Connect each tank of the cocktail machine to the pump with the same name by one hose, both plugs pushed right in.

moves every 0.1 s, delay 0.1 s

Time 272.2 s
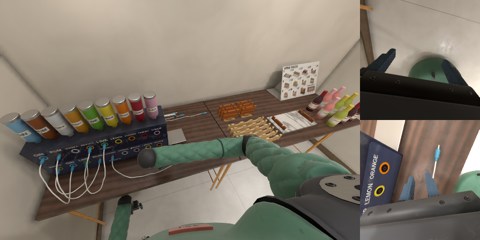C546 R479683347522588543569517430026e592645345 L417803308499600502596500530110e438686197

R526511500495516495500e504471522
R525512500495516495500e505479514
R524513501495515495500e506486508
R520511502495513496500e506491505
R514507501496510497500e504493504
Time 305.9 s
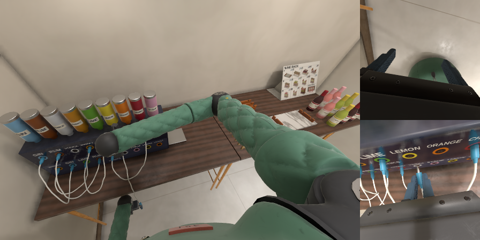C546 R430653344483588544594501535012e552604376 L418802308499600502596500530110e439686196

hold
hold
hold
hold
hold
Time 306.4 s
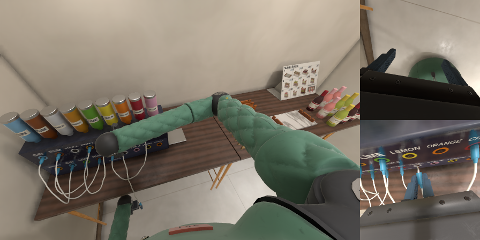C546 R430653344483588544594501535012e552604376 L418802308499600502596500530110e439686196

hold
hold
hold
hold
hold
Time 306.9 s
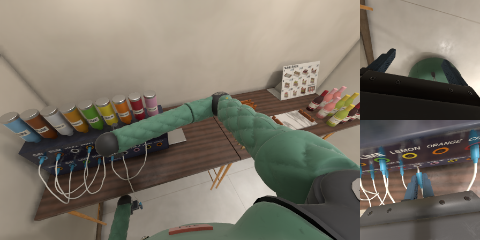C546 R430653344483588544594501535012e552604376 L418802308499600502596500530110e439686196

hold
hold
hold
hold
hold
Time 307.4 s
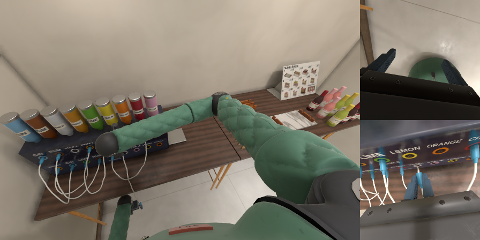C546 R430653344483588544594501535012e552604376 L418802308499600502596500530110e439686196

hold
hold
hold
hold
hold
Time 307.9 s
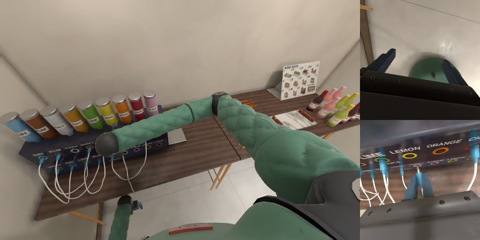C546 R430653344483588544594501535012e552604376 L418802308499600502596500530110e439686196

hold
hold
hold
hold
hold
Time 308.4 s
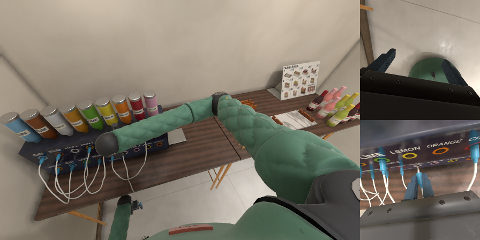C546 R430653344483588544594501535012e552604376 L418802308499600502596500530110e439686196

hold
hold
hold
hold
hold
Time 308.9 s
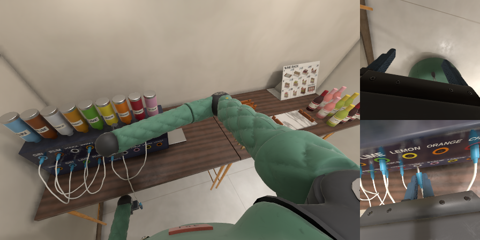C546 R430653344483588544594501535012e552604376 L418802308499600502596500530110e439686196

hold
hold
hold
hold
hold
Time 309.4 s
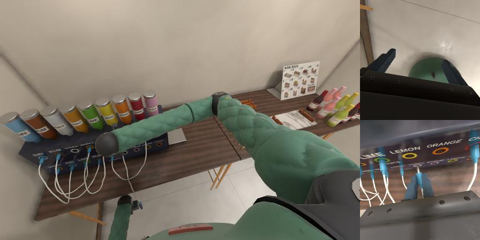C546 R430653344483588544594501535012e552604376 L418802308499600502596500530110e439686196

hold
hold
R504492499
R507485500e505491504
R511477501
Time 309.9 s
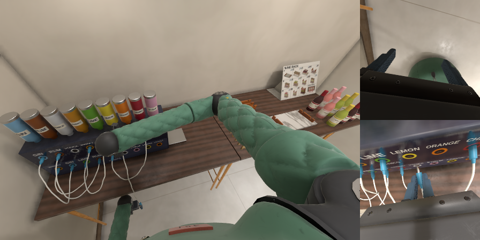C546 R431651344483588544594501535012e553604376 L418802308499600502596500530110e439686196

R513473502
R514473501
R514473502e511485505
R514474502
R515474502
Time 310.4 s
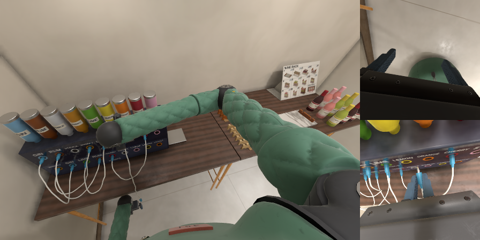C546 R437638345483588544594501535012e557597379 L418802308499600502596500530110e438686196

R515473502
R515473503e514484505
R515473503
R516473502500499500500
R516474502500497500500
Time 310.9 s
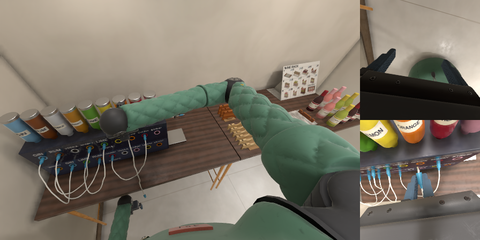C546 R445625347482588544594501535012e564589381 L418802308499600502596500530110e438686196

R516472502500496500500
R516470503500496500500e520480503
R516469504500496500500
R517470504500496500500
R517472504500496500500
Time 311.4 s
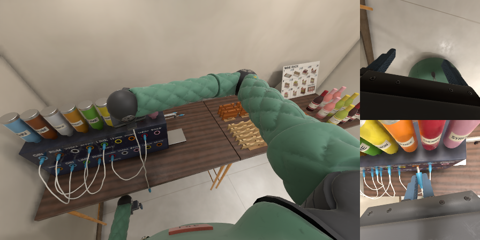C546 R453610349479588543591501542012e574580383 L418802308499600502596500530110e438686196

R517475504500496500500
R518478504500496500500
R519481504500496500500e528486498
R519486504500496500500
R518492505500494499500
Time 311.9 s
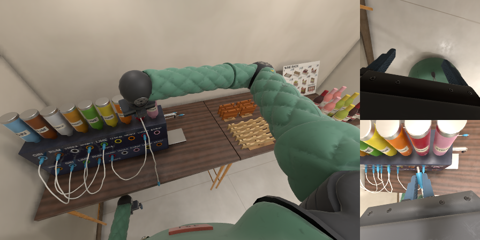C546 R463598352476588541588502548012e586572382 L417802308499600502596500530110e438686196

R517495505500492500500
R517497504500490500500
R517497504500488500500
R517497504500488500500
R517498505500488500500
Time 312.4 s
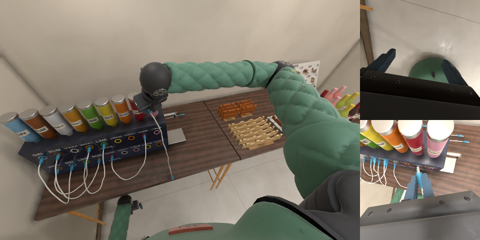C546 R473596355469588536578501563012e603570378 L417801308499600502596500530110e438686196

R517498505500487500500
R517498505500488500500e536497485
R516499506500488500500
R516499507500488500500
R517499507500488500500
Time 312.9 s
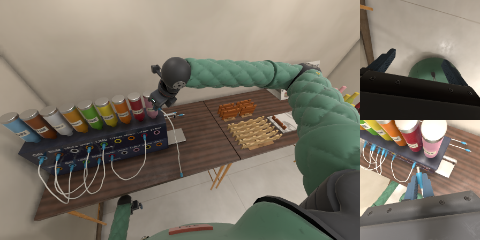C546 R483596359462588528561501579012e621568371 L417802308499600502596501530110e438686196

R518498507500488500500
R517497507500488500500
R516497507500488500500
R516497508500488500500
R518498508500488500500
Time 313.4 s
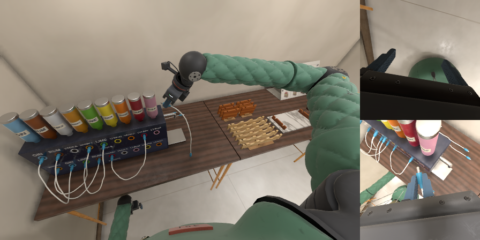C546 R493596365456588519542502591012e636567361 L417802308499600502596501530110e437686196

R519498508500488500500e524495482
R519499508500487500500
R518499508500487500500
R517499508500488500500
R514498506501491500500
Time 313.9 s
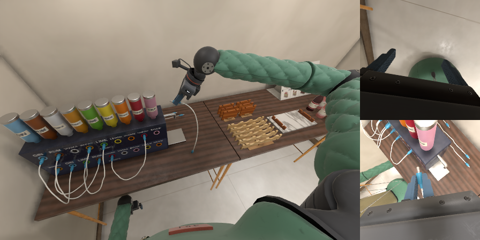C546 R503596370453588508520502598012e649566352 L417802308499600502596501530110e437686196

R509499503501494500500
R504499501500497499500
hold
hold
hold
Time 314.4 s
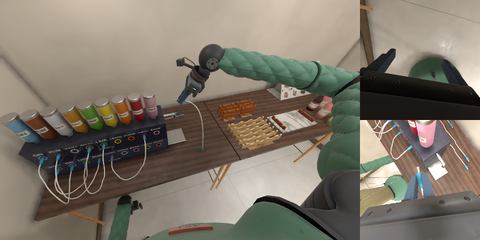C546 R507596373453588504512501599012e652566349 L417802308499600502596501530110e437686196

hold
hold
R499499498
R498499498
hold
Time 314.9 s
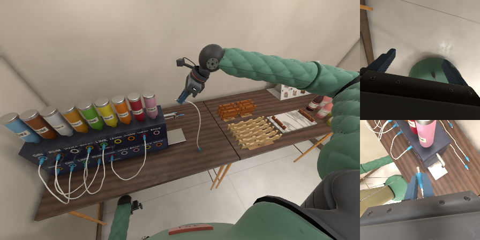C546 R507596372453588505512501599012e652566348 L417802308499600502596501530110e437686196

hold
hold
hold
hold
hold
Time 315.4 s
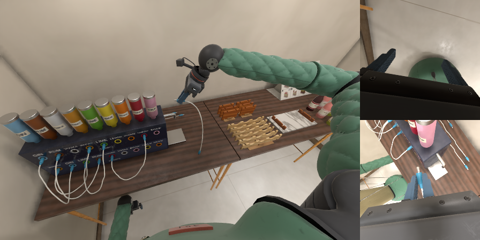C546 R507596372453588505512501599012e652566349 L417802308499600502596501530110e437686196

hold
hold
hold
hold
hold
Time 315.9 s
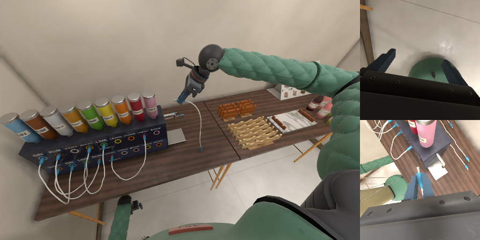C546 R507596372453588505512501599012e652566349 L417802308499600502596501530110e437686196

hold
hold
hold
hold
hold
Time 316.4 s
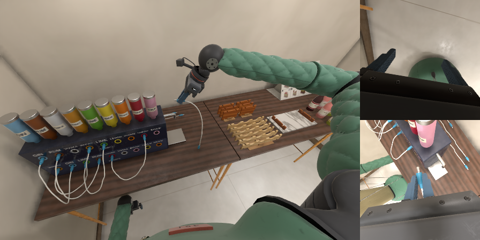C546 R507596372453588505512501599012e652566349 L417802308499600502596501530110e437686196

hold
hold
hold
hold
hold
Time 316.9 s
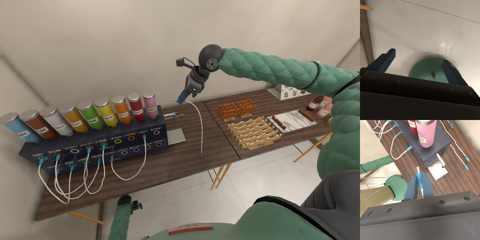C546 R507596372453588505512501599012e652566349 L417802308499600502596501530110e437686196

hold
hold
hold
hold
hold
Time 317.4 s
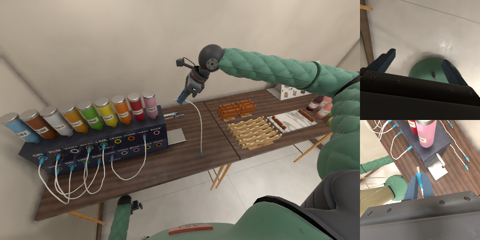C546 R507596372453588505512501599012e652566349 L417802308499600502596501530110e437686196

hold
hold
hold
hold
hold
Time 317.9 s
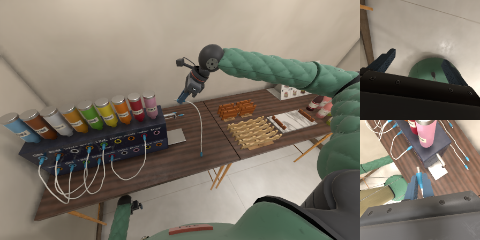C546 R507596372453588505512501599012e652566349 L417802308499600502596501530110e437686196

hold
hold
hold
hold
hold
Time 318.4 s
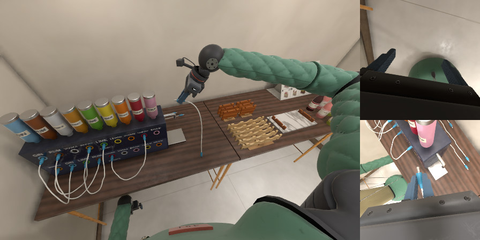C546 R507596372453588505512501599012e652566349 L417802308499600502596501530110e437686196

hold
hold
hold
R499506497500498500500
R498514497500496500500
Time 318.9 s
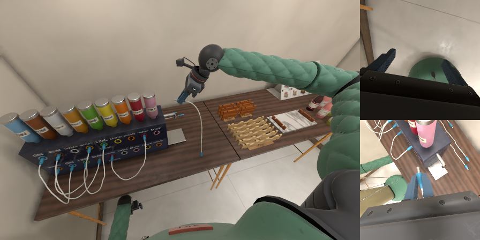C546 R507597372453588504512501599012e652566349 L417802308499600502596501530110e437686196

R496521497500494500500
R494525496500493500500
R492526495501493500500
R491523495501494500500e493509505
R488521494500495500500
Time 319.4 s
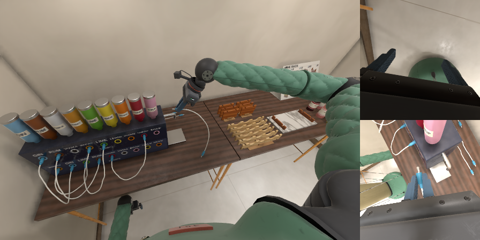C546 R504609372452588499500501600012e651571349 L417802308499600502596501530110e437686196

R486519492500497500500
R483518490500498500500
R481518488500498500500
R479519486500498500500
R478518486501498500500
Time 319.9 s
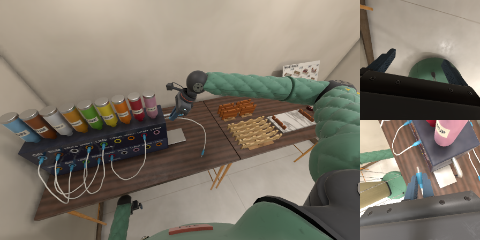C546 R496620368452588496495501600012e644576354 L417802308499600502596501530110e437686196

R477516484500498500500
R477514484500498500500
R478513485
R479514486500499500500e480510510
R479513486
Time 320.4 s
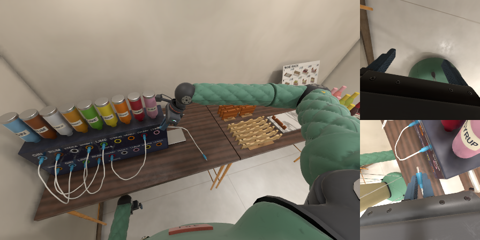C546 R485629360452588495492501600012e634584360 L417802308499600502596501530110e437686196

R479511486
R478512484
R477511485
R476511485
R476511486
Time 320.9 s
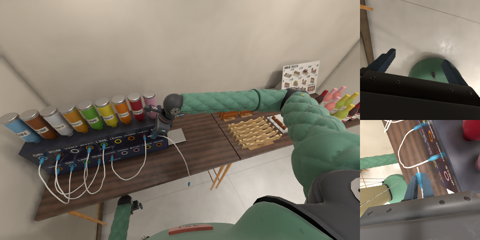C546 R473637354452588494491502600012e622591364 L417802308499600502596501530110e438686196

R476510487
R475509489
R475507491501502500500e473510508
R474507491501504500500
R473507491500507500500
